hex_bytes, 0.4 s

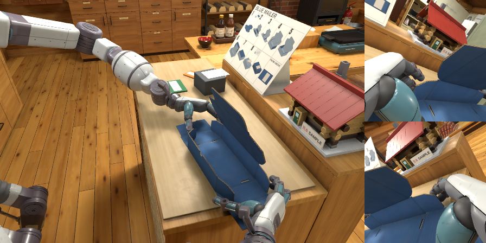R 171 569 486, -34 37 87, 93 0 36, 119, tips 21 -31 141, 30 147 142, 5 147 143. L 84 571 773, 30 41 -86, -95 11 -27, 99, tips 21 2 154, 31 -132 152, 6 -102 154. Base. Camera 1388, 0 57 82, 100 1 0

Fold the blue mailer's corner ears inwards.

8008008008008008000008008008008008008008008008007D081280883F7B78EC2A58008008008007E07F3800800800800800800
